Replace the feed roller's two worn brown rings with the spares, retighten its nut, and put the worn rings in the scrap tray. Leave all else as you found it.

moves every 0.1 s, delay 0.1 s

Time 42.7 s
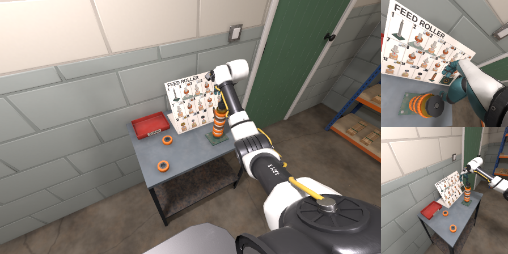C547 R533627419499600500486499599044t509523622i524582625m506582625r490540564l478540558e544603319 E474546

R503500473t508491502
R513501477t504487502l501499501
R521501486t499485502
R523501496t493485501
R522500507499501499500t492489501
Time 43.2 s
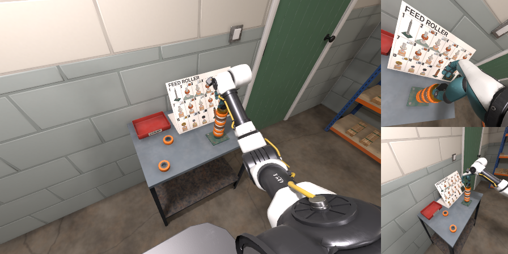C547 R537627411499600501487499599059t526509624i524582625m506582625r490540566l479539560e553609314 E474546

R516499517t488497500
R505498522t489504500
R493498522t490510500
R483498516t497512500
R478498508t504513501
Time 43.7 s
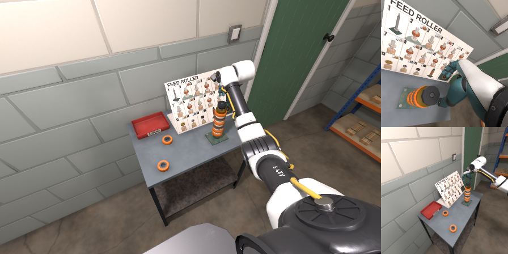C547 R540627419500600500487500599065t505502623i524582625m506582625r490540566l479539560e549603319 E474546

R477498496t510512501
R479498485t514506502
R488500476t514498502
R499501472t514488502
R512502476t509482502
